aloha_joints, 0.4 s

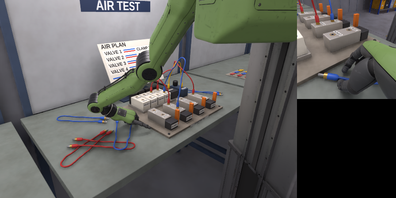R joints 17 23 37 -102 -166, 245 -470 863, -24 -48 -85, -93 35 7, 2, tips 19 32 124, 21 65 125, 6 33 91, -17 145 97. Torso joints 931. Base. Camera 304 396 1361, -15 -91 -39, -99 16 0
[0.289, 0.410, 0.654, -1.783, -2.906, 0.02, 0.019, 0.032, 0.124, 0.021, 0.065, 0.125, 0.006, 0.033, 0.091, -0.017, 0.145, 0.097, 0.931, 0.000, 0.000, 0.000]

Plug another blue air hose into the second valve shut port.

[0.303, 0.417, 0.632, -1.774, -2.915, 0.02, 0.019, 0.033, 0.123, 0.021, 0.066, 0.125, 0.006, 0.033, 0.091, -0.017, 0.145, 0.097, 0.931, 0.000, 0.000, 0.000]
